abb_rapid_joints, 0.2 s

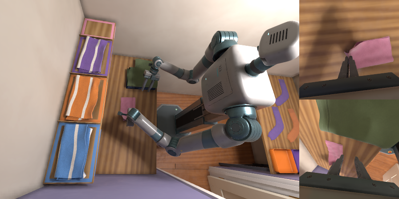R joints -8 2 9 118 39 -98 87, 428 -159 107, 23 56 -80, -96 1 -27, 44. L joints 22 11 -37 90 21 -93 37, 561 92 44, 11 -7 -99, -1 -100 7, 4. Torso joints 939. Base. Camera 584 338 1202, -16 -35 -92, -98 -1 17
T_ROB_R: MoveAbsJ [-7.8,1.7,9.2,118.2,39.2,-98.0,87.0], vmax, fine, tool0;
T_ROB_R: g_MoveTo 44.5;
T_ROB_L: MoveAbsJ [21.9,11.2,-37.1,89.5,21.4,-92.6,36.7], vmax, fine, tool0;
T_ROB_L: g_MoveTo 4.4;
Set_torso [939.3];
Set_base [0.0,0.0,0.0];

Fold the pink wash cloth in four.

T_ROB_L: MoveAbsJ [22.0,11.0,-37.3,90.5,20.9,-93.5,37.2], vmax, fine, tool0;
T_ROB_L: g_MoveTo 5.5;
